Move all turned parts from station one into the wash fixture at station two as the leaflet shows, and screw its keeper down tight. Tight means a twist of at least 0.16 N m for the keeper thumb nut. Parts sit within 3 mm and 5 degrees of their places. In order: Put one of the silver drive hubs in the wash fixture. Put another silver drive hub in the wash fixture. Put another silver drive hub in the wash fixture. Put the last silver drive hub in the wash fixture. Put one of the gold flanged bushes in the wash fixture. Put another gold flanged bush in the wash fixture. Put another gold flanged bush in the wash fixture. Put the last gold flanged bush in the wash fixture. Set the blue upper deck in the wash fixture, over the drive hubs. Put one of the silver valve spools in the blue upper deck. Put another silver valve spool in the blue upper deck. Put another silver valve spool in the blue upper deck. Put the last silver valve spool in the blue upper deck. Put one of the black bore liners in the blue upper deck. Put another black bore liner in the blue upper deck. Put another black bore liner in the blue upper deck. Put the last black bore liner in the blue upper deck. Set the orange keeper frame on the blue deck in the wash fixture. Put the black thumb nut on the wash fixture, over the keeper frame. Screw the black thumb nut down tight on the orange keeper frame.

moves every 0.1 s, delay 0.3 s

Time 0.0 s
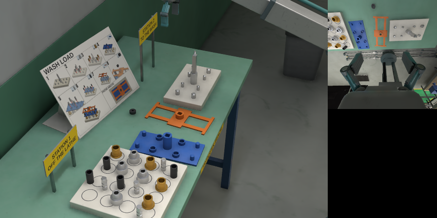C536 R507688642500600500537500593096e530640637

hold
B500503501
B500512502
B500524504
B500537506
B500547508
B501555509
B501561510
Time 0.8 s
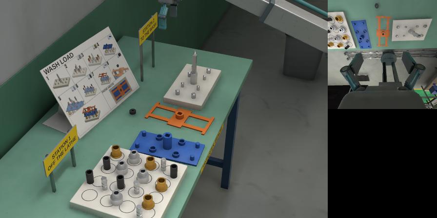C536 R504688634500600500536500593096e528640631

B501565511
B502566511
B503565511
B503562511
B503556510
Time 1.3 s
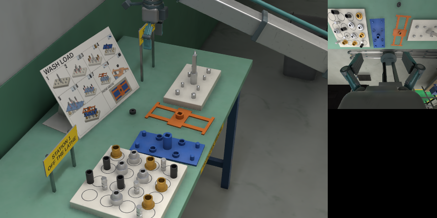C536 R491687596500600500532500595096e515640596

B504548508
B503539506
B502528505
B502516503
hold
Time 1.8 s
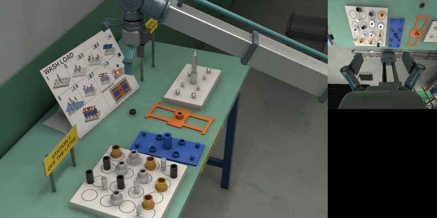C536 R478688560500600500529500596096e502640559

hold
hold
hold
hold
hold
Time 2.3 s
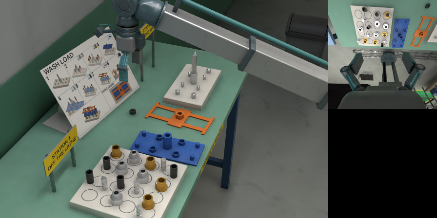C536 R476687553500600500528500596096e499640550

hold
R500500501500500500460
R500503501500501500460
R500513503500501500460
R500527503500502500500
R499545505500502500460
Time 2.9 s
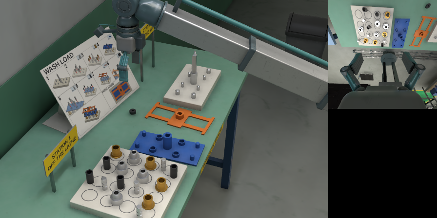C536 R476688553500600500528500596096e499640550

R499559506500503500463
R499568507500503500500
R499572507500504500500
R499573507500504500500
R500574508
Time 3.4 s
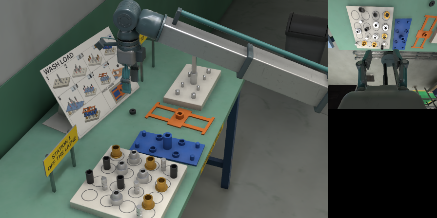C536 R476702555500600500531500595052e499651551

R500574508500503500500
R500574508
R499574507
R499573507
R499569506
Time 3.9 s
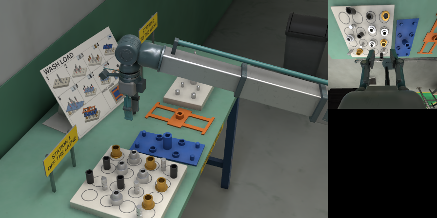C536 R476728557500600500535500594040e499676554

R500562505
R500548504
R500533502
R500518501
R500509500
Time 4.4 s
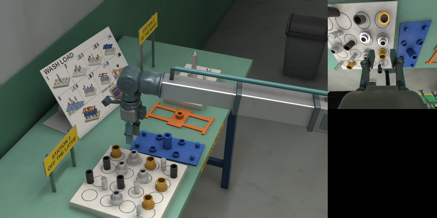C536 R475758560500600500536500593040e499701556

hold
hold
hold
hold
R500507500
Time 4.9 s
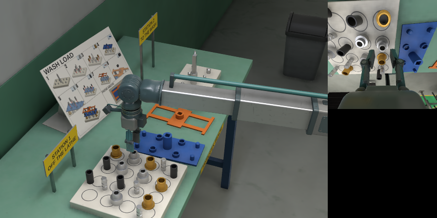C536 R475765561500600500536500593040e500709557

R500514501
R500522501
R500524501
R500522500
R500518500
R500511500
hold
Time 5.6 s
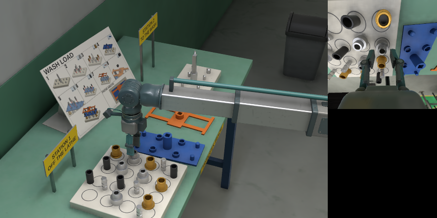C536 R475770561500600500536500593040e500714557

hold
R500501500500500500460
hold
hold
hold
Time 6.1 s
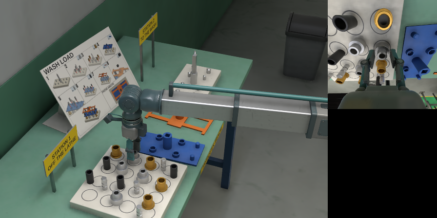C536 R475775561500600500536500593040e500718557

hold
hold
R500498500
R500491500
R500482500
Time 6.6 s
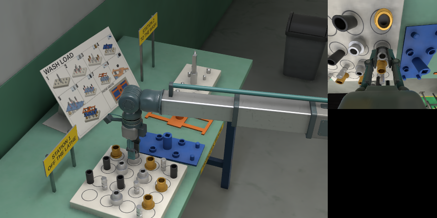C536 R475775561500600500536500593025e500718557

R500469500
R500461500
R500463500
R500470500
R500481500
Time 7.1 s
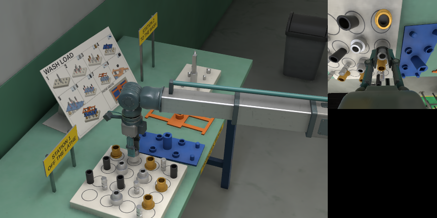C536 R475771561500600500536500593025e500714557

hold
hold
hold
hold
hold
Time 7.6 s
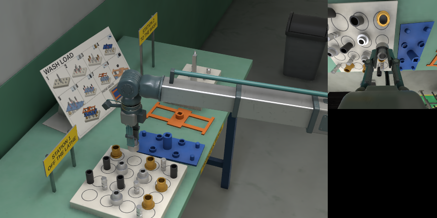C536 R475760561500600500536500593025e499705557

hold
R501499500
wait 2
R503492504
R505485511
R511480527500501500500
R517480543500503500500
R523482557500504500500
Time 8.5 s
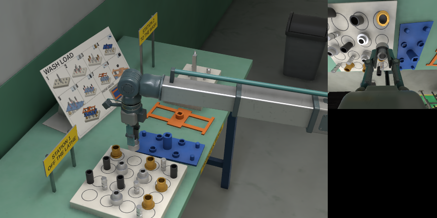C536 R475759561500600500536500593025e500704557

R526484564500505500500
R528484568500505500500
R528484569500505500500
R528484570500505500500
R528484570500505500500
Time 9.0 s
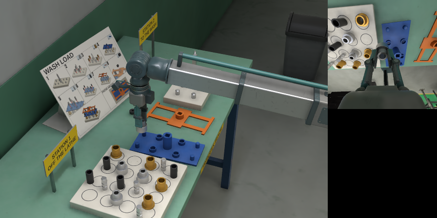C536 R483752580500600500540500592025e505698571

R528484570501505500500
R528484570501505500500
R528484570501505500500
R528484570500505499500
R528484570500505499500
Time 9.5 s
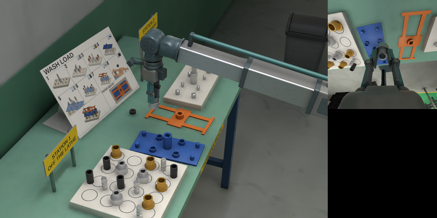C536 R493746608500600500546500589025e515693596

R528484570500505499500
R528484569500505500500
R529484569500505500500
R529484569500505500500
R529484570501505500500
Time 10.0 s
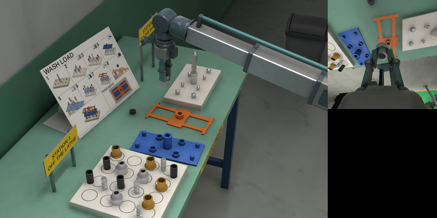C536 R504740635501600499552500585025e524688621

R528484570501505500500
R528484570501505500500
R528484570500505500500
R528486569500505500500
R527494567500505500500
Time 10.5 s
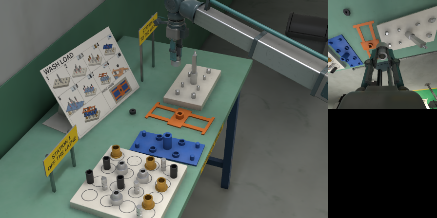C536 R515734663500600500558500582025e533682645

R525506562500505499500
R522525554500504499500
R518542544500504500500
R514558533501503500500
R510565523
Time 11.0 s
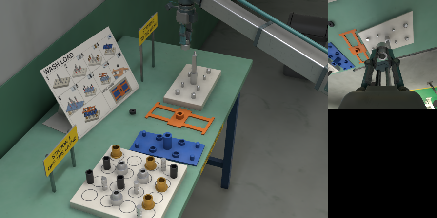C536 R524731687500600499563500578025e541679670

R506567514
R503561508
R502548504
R501534502
R501519501
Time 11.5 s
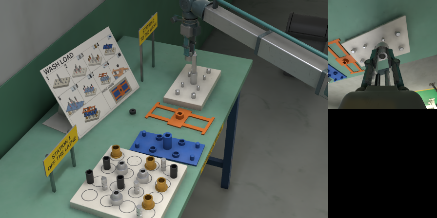C536 R529755701501600500566500575025e545698682

hold
hold
hold
hold
R501503499
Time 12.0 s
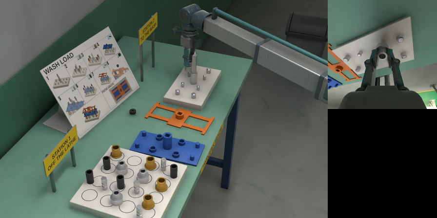C536 R529766702501600500566499575025e546710683

R501506498
R501509498
R501509498
R500509499
R500509500
R500512500
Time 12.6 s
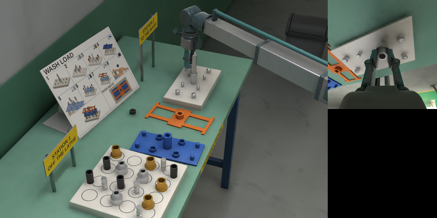C536 R530768701501600500566499575025e546712683

R500514500
R500513500
R500509500
hold
hold
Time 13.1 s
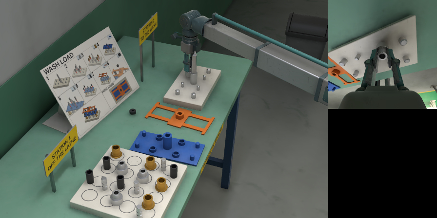C536 R530773701501600500566499575025e546716683

hold
hold
R500501500500500500510
hold
hold
hold
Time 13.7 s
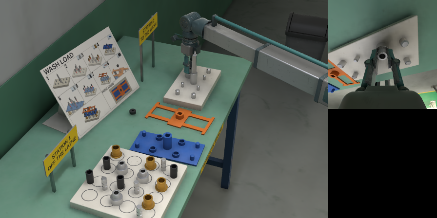C536 R530775701501600500566500575025e546718683

R500498500
R500491500
R500481500
R500465499
R500450498
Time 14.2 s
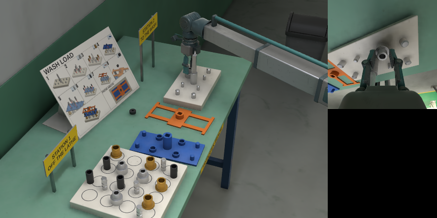C536 R530775701501600500566500575035e546718683

R498438495
R496431491
R493430483500499500500
R490434475500498500500
R485446465500497500500
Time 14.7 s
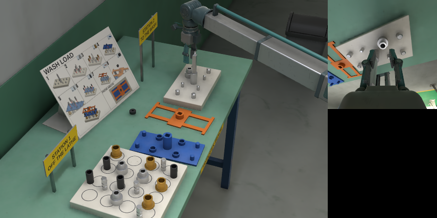C536 R530758700501600500566500575035e546706682

R481460456500496500500
R477479446499496500500
R474494439499496500504
R472505435499496500500
R471510433500496500500
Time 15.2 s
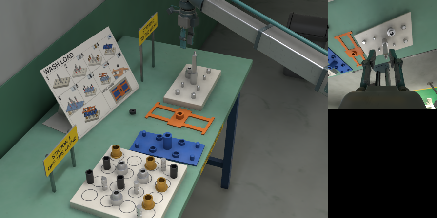C536 R525736688500600500563499578035e543684673

R470513432500496500500
R471514431500495500500
R471514431500495500500
R471514431500495501500
R471514432500496501500
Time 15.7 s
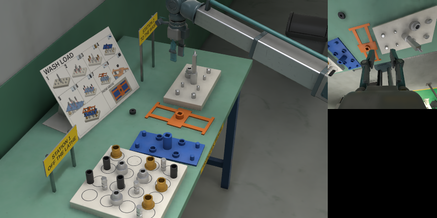C536 R514738663501600500559500581039e534685650

R471514432499496500500
R471514432499496500500
R470514432499495500500
R471514432500495500500
R471513431500495500500
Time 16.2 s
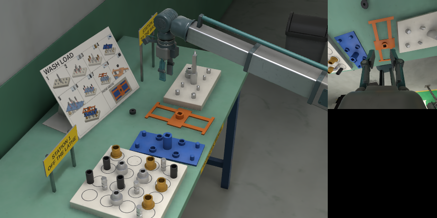C536 R503744635500600500554500584039e525690625

R471513431500496500500
R471514431500496501500
R470514432500496501500
R471514432499495500500
R471514432499495500500
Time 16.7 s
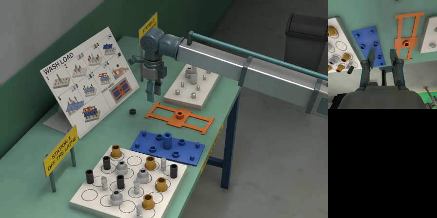C536 R491749608501600500548499588039e515695601

R471514432499495500500
R471514432500496500500
R470514431500496500500
R470514431500496500500
R471514432500496501500
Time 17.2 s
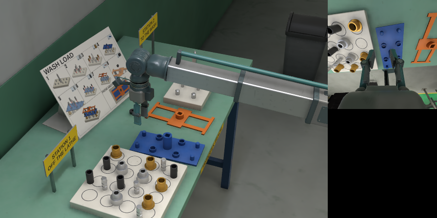C536 R480755581500600500542500591039e505700577

R473515438500496501500
R477516445
R483517461499498500500
R490516475
R495512488
